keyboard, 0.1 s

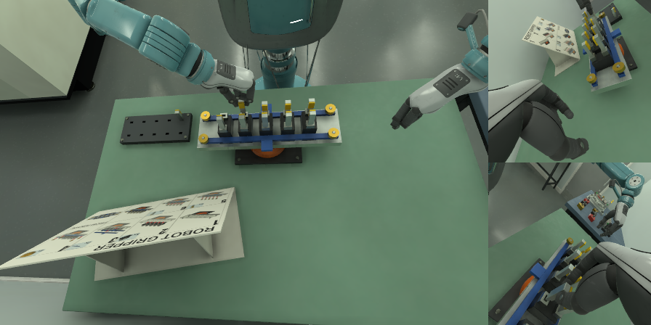R -70 486 348, 0 100 -1, 100 0 -2, 2, tips 15 34 124, 16 58 125, 7 45 63. L 298 505 283, 0 100 0, 88 0 48, 24, tips 16 -20 124, 15 -74 125, 6 -44 74. Base. Camera 678, -12 92 36, 99 13 0

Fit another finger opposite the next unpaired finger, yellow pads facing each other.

R> f1 x2
